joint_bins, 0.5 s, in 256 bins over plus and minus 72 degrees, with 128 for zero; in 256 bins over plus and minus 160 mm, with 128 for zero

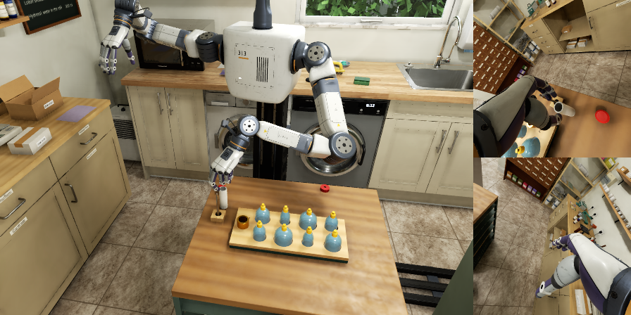R joints 73 101 -37 124 -83 85 -153, 379 -419 433, 0 0 -100, 100 0 0, 96, tips 15 -12 123, 21 106 124, 4 106 125, -13 107 122, -28 104 102. L joints 39 28 -57 116 25 -82 41, 489 33 109, 1 0 -100, -91 42 -1, 38, tips 15 -21 124, 24 -73 125, 7 -74 126, -10 -40 66, -21 -39 59. Torso joints 841. Base. Camera 1286 469 818, -75 -36 -55, -42 91 -2

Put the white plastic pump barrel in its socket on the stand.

128 128 128 128 128 128 128 255 128 128 128 128 128 128 128 128 128 128 128 128 128 128 128 123 128 126 122 124 136 127 100 128 128 128 128 128 128 128 128 128 128 128 128 128 128 128 128 128 128 128
